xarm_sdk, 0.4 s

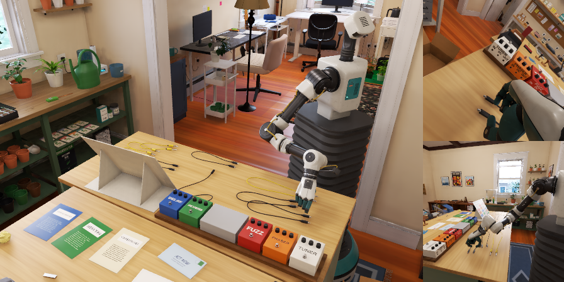R 367 -456 42, 0 0 -100, 67 -74 0, 12, tips 17 28 107, 17 66 108, 6 43 74, -10 40 66, -21 39 59. Base. Camera 1301 -1359 1051, -79 38 -48, 43 90 0
arm.set_servo_cartesian([367.3, -456.4, 41.6, -179.9, 0.1, 42.0])
arm.set_gripper_position(102)
arm.move_thumb(17.3, 28.0, 106.8)
arm.move_index(17.3, 66.1, 108.0)
arm.move_middle(6.3, 43.0, 73.7)
arm.move_ring(-9.9, 40.4, 66.2)
arm.move_little(-21.3, 38.6, 59.5)
base.move(0.0, 0.0, 0.0)

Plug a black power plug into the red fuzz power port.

arm.set_servo_cartesian([363.0, -458.3, 42.5, -179.9, -0.1, 42.0])
arm.move_thumb(17.3, 27.8, 106.6)
arm.move_index(17.3, 66.0, 108.0)
arm.move_middle(6.3, 43.1, 73.9)
arm.move_ring(-9.9, 40.5, 65.9)
arm.move_little(-21.1, 38.9, 58.9)
base.move(1.1, -0.4, 0.0)
